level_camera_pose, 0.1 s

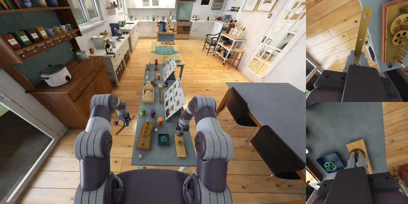R 228 788 435, 0 100 -1, 99 0 -16, 11. L -231 744 492, 0 100 0, 83 0 -55, 18. Base. Camera 868, 0 70 72, 100 0 0
R557697359500600499599500484011 L442686373500600500583500445018 B500500500

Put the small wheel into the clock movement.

R557696359500600500599500484006 L442686373500600500583500445007
